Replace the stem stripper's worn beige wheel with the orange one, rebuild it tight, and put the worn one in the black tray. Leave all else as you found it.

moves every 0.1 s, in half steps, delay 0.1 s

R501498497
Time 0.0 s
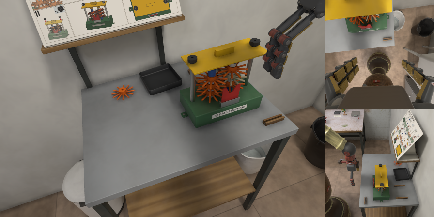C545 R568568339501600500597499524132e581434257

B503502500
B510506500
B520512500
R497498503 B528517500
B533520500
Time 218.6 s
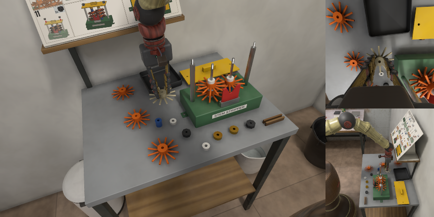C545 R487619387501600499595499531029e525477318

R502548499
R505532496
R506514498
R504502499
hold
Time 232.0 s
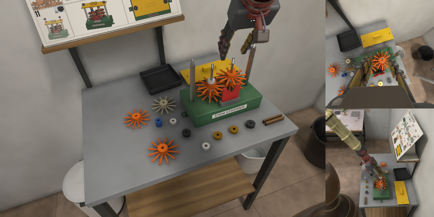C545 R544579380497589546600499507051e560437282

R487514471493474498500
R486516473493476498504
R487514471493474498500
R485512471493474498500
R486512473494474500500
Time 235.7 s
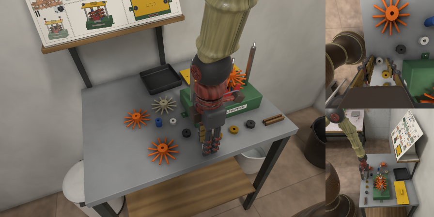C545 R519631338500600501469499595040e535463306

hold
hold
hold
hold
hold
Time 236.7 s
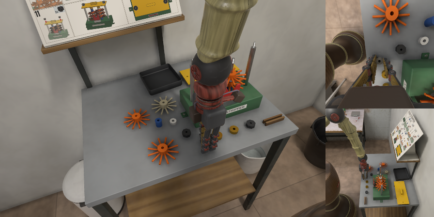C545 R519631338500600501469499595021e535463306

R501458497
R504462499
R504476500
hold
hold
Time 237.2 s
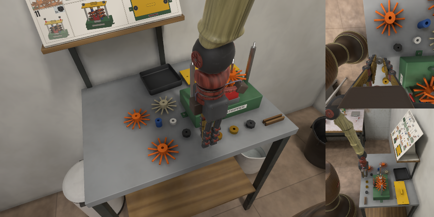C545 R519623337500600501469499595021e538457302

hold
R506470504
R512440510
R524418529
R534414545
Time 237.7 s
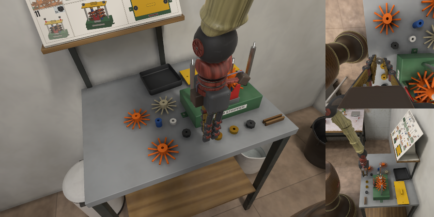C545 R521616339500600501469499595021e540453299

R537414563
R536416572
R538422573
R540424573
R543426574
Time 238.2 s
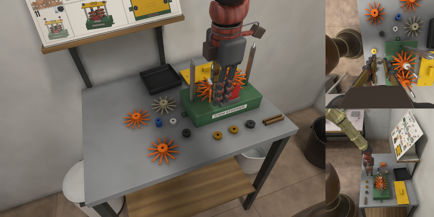C545 R530596356500600501469499595021e551444293

R544426577
R545432581
R544440584
R544454582
R541468574
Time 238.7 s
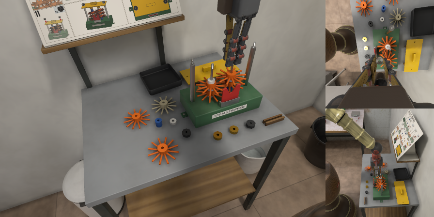C545 R541579377500600500469500595021e557442295

R530496553
R518518530
R508528510
R503524501
R501512497
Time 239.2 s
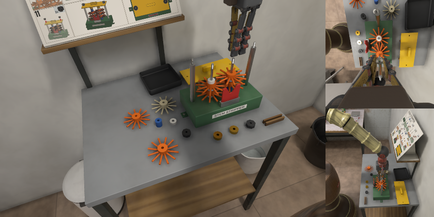C545 R546581387500600500469500595021e560447303

R501504497
hold
hold
R502502499501516502500
R502506499501532502500
R501508497500538500500
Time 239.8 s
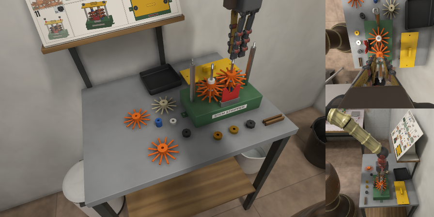C545 R546583387500600501472499596021e560448304

R501506497500538500500
R501506497500538500500
R501506497500536500500
R502504499500524500500
hold
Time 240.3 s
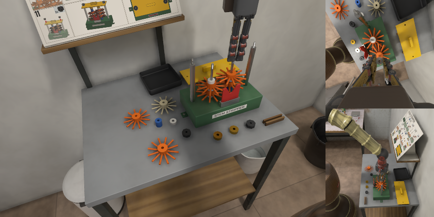C545 R546585387500600501506499600021e559449305

hold
R503496497
R503500497
R501516497
R501536497
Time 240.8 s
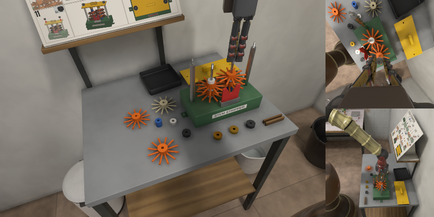C545 R546586387500600501510499599021e559449306

R499548498
R500546500
R502536499
R504522499
R503510497
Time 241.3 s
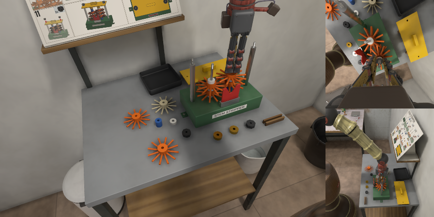C545 R546597387500600500510500599021e558454311

hold
hold
R502500499500500500518
hold
hold
hold
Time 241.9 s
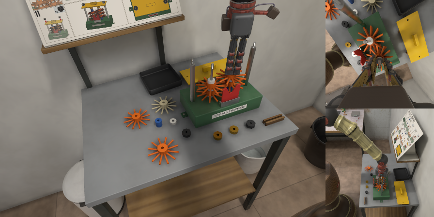C545 R546598387500600501510499599022e558455312

hold
hold
hold
hold
R501498497
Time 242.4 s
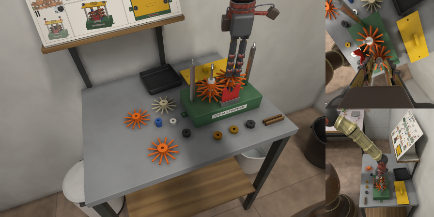C545 R546598387500600501510499599039e558455312

hold
hold
hold
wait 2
R501470497
R501444497
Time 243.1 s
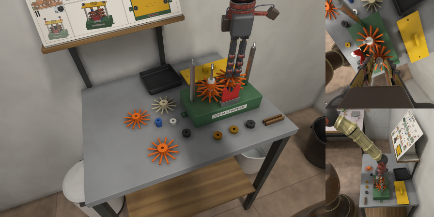C545 R546598387500600501510499599039e558455312

R501426497
R502426493
R494420496
R480416497
R452428492
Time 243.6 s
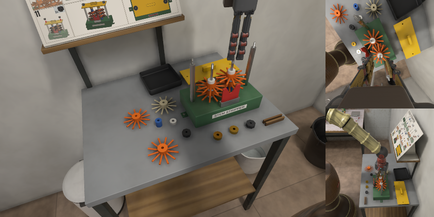C545 R545580386500600501510499599039e559447303

R424448486
R402472483
R391490483498500501504
R388504480498496501500
R389512478500492500500
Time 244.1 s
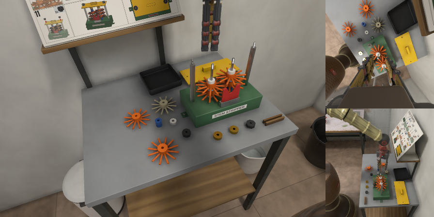C545 R523571383501600501510499599039e552444298

R390518475501488502500
R391524477501484502503
R394532480501482502500
R395540482499482503500
R399546482499484503500
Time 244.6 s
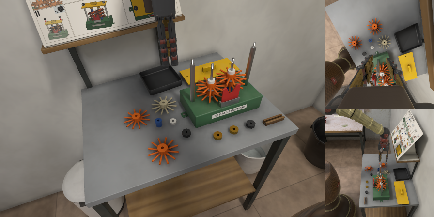C545 R494578378501600501497499600043e538449300

R404552483501484502500
R412564482501484504500
R422576480501482504504
R434586484501482502500
R445594489501484502500
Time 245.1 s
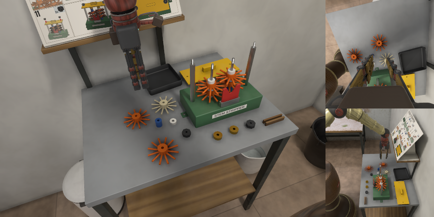C545 R470594374501600501483499598042e522461304

R457602493501484502500
R472604493501484502500
R486588497501486504500
R497566499501492504500
R504534500501496502500
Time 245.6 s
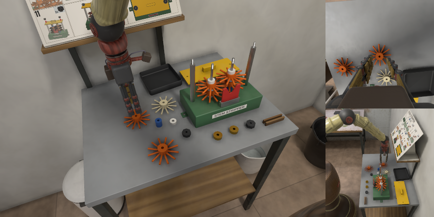C545 R461619373501600500470500595046e511477311

hold
hold
hold
hold
hold
R501514497
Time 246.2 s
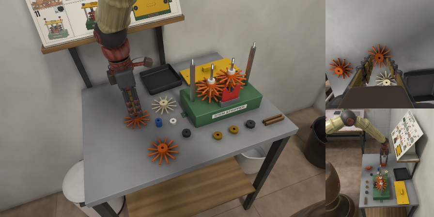C545 R461622373500600501469500595046e510480312

R499530496
R500536494
R501526497
R503512497
hold
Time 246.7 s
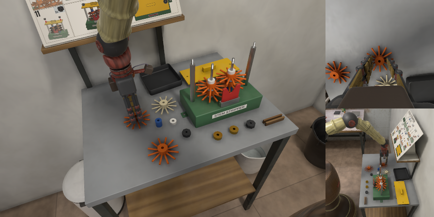C545 R460629372500600500469500595046e508485314

R502494499
hold
R502496499501500502474
R502496499
hold
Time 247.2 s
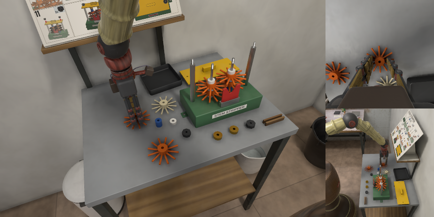C545 R460630372500600501469499595046e508485314

hold
hold
hold
hold
hold
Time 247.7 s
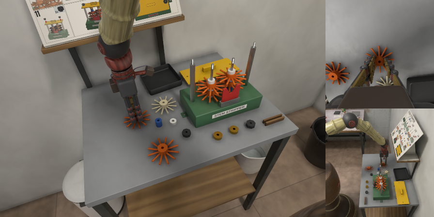C545 R460630372500600501469499595030e509485314

hold
hold
R502494499
R502480499
R501464497
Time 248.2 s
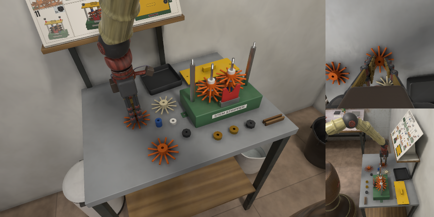C545 R460630372500600501469499595029e509485314

R503456497
R505462496
R504474499
R502488499499500498500
hold
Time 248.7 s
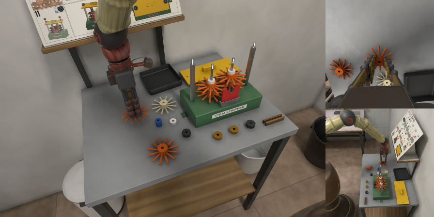C545 R461622372499600501469499595029e510480312

hold
R506466498
R510432498
R520398501
R532390501
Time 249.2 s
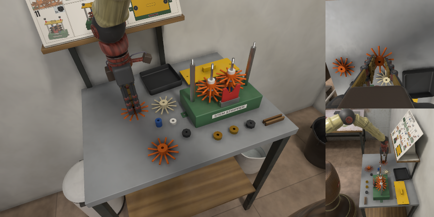C545 R461616372500600501469499595029e512476310

R543386505
R554394507
R570402510
R581408510
R590416511
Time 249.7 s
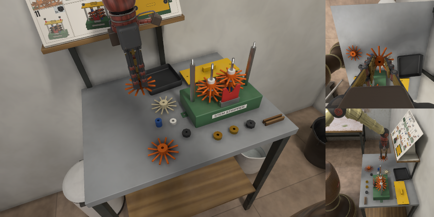C545 R473589374500600501469499595029e524459303

R594422512
R599430512
R601436513
R605444512
R607450511
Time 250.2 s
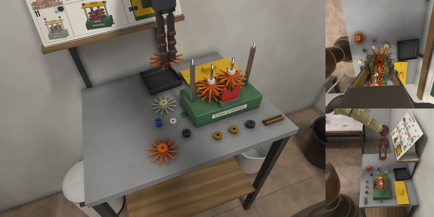C545 R496571377499600501469499595029e540447296

R611466512
R610484514
R595518513
R571546512
R543564507
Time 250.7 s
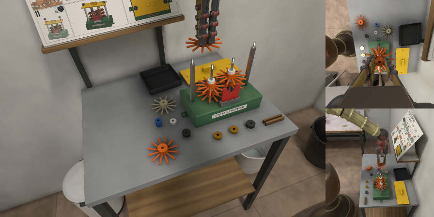C545 R523565380499600501469499595029e552442293

R522566502
R510548498
R505530496
hold
R504502499
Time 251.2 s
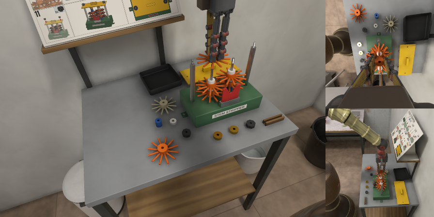C545 R529579381500600501469500595029e552446299

hold
hold
R502504499500516500500
R501510497501530502500
R501512497501538502500
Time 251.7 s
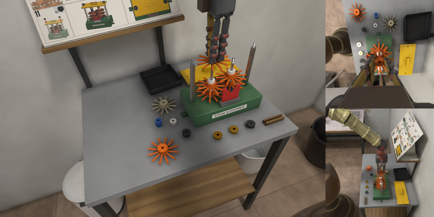C545 R529581382500600501473499596029e552447300

R502506499500538500500
R502504499500540500500
R502506499500536500500
R503504497500524500500
hold
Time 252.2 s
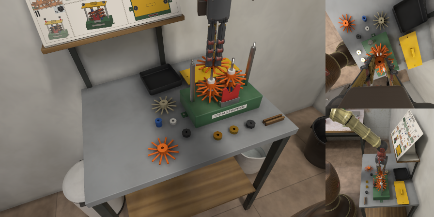C545 R529584381500600501506499600029e552448301

hold
hold
hold
R502518499
R501540497
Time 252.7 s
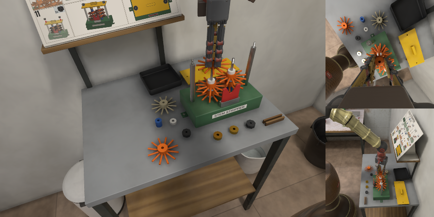C545 R529584381500600501510499599029e552448302

R503554497
R503550497
R503538497
R503524497
R503510497
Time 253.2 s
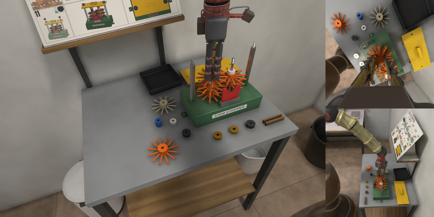C545 R529597381500600500510500599029e550454307

hold
hold
R501500497500500500518
hold
hold
hold
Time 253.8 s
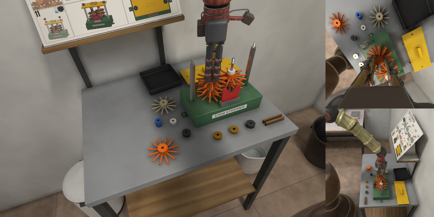C545 R529597381500600501510499599030e550454307

hold
hold
hold
R504496499
hold
hold
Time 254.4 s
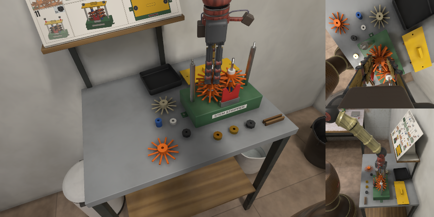C545 R529598381500600501510499599047e550454308

hold
R504470499
R504444499
R502428499
R501428497
R496416495500494500500
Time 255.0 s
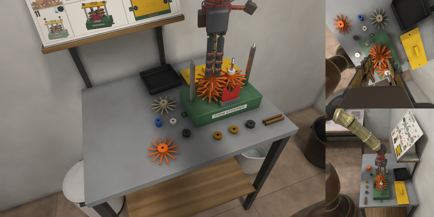C545 R529589381500600501510499599047e551450303

R488410485500490500500
R470426464498488501500
R452454447498488501500
R435488430498488501500
R427516420500486500500
